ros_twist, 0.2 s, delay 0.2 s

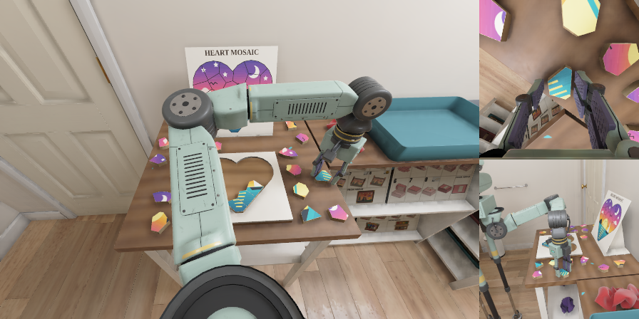R 575 -300 880, 0 0 -100, 78 63 0, 46. Base. Head -5 46. Camera 236 -7 1317, 69 -6 -72, -9 -100 0

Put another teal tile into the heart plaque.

twist: {linear: {x: 0.000, y: 0.000, z: -0.002}, angular: {x: 0.00, y: 0.00, z: 0.00}}
gripper: {position: 0.031}
cmd_vel: {linear: {x: 0.000, y: 0.000}, angular: {z: 0.00}}
head: {pan: 0.00, tilt: 0.00}
